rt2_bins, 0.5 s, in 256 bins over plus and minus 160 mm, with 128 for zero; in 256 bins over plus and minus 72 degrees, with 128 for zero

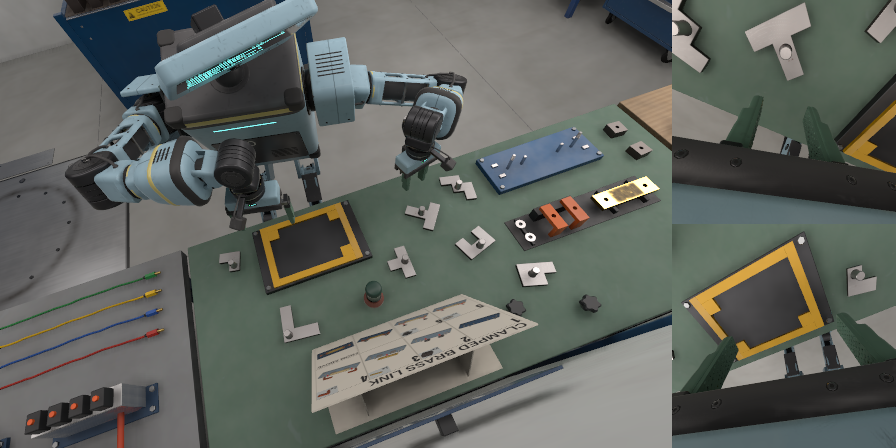R 430 44 1088, 0 0 -100, 0 -100 0, 110. L 303 435 992, -1 0 -100, 47 -88 0, 46. Base. Camera 863 236 1754, -51 -4 -86, 10 99 -10

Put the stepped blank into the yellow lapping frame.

0 128 128 128 128 128 128 0 133 158 96 129 127 157 149 128 128 128
